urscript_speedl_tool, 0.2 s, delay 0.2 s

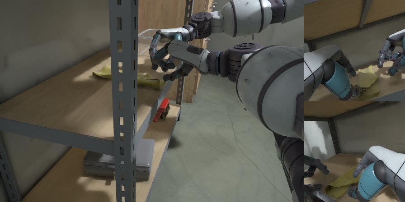R 42 245 805, -25 68 -69, -96 -28 7, 16, tips 21 33 153, 23 83 155, 9 55 92. L 42 243 684, -51 72 47, 75 64 -15, 14, tips 21 -34 153, 23 -82 155, 8 -54 93. Camera 757, 2 45 89, 100 -4 0

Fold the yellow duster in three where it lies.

speedl(in_tool([0.000, 0.000, 0.000, 0.00, 0.00, 0.00]), a=5) # right
rq_move(222) # right
set_thumb([0.000, 0.000, 0.000]) # right
set_index([0.000, 0.000, 0.000]) # right
set_middle([0.000, 0.000, 0.000]) # right
speedl(in_tool([-0.001, 0.008, -0.001, 0.00, 0.00, 0.00]), a=5) # left
rq_move(226) # left
set_thumb([0.000, 0.000, 0.000]) # left
set_index([0.000, 0.000, 0.000]) # left
set_middle([0.000, 0.000, 0.000]) # left
